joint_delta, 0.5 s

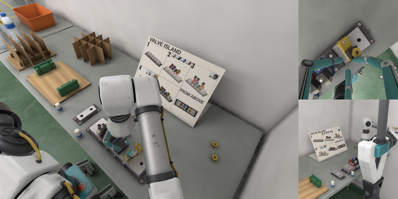R joints 40 79 -18 136 -83 109 32, 293 -296 116, -1 0 -100, -94 -35 1, 29, tips 0 -21 199, 18 10 199, -19 10 200. Torso joints 303. Base. Camera 134 -532 696, 51 42 -75, 65 -76 2

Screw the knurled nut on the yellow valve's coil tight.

R512495484500499492503498t500500500i499491500m500500500 T499 B500500500
